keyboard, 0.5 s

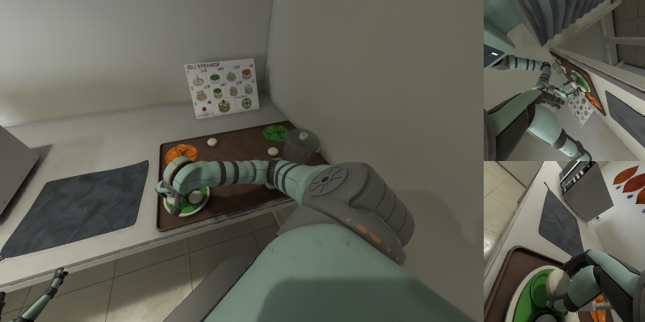R -228 484 284, 3 99 14, -95 -1 30, 44, tips 13 10 105, 18 67 105, 3 66 105. L -420 409 37, -34 21 91, -94 0 -35, 81, tips 13 10 103, 18 -89 104, 3 -90 105. Base. Head -44 47. Camera 1550, 0 73 68, 100 0 0

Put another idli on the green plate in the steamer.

R> f2 e1 x15 L> a1
